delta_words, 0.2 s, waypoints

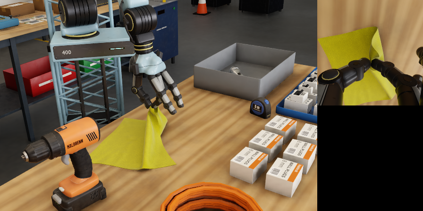R -44 537 1147, 8 100 -5, 85 -9 -52, 0, tips 0 -11 175, 30 95 177, 0 11 178, -30 101 174. Camera 641, -1 43 90, 100 3 0

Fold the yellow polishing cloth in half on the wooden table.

R left 20 down 13 away 12 tipnear 1 cw 9 tipright 1t500518492i500500500m500471485r500507495
